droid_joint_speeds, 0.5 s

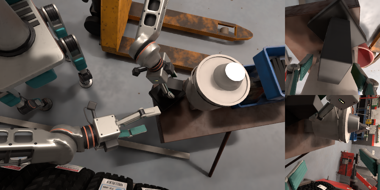R joints 93 -13 -129 47 -113 -23 -60, 676 281 695, 25 91 -34, -13 38 91, 115. L joints 62 58 -79 102 51 -87 130, 595 475 565, 38 39 -84, -71 70 0, 87. Torso joints 163. Camera 711 184 1247, -21 22 -95, 55 83 7

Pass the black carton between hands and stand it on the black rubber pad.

[-0.01, -0.01, -0.01, -0.02, 0.00, -0.01, 0.02, 0.20, 0.09, 0.09, 0.04, 0.61, 0.41, -0.70, 0.49, 0.40, 0.001]
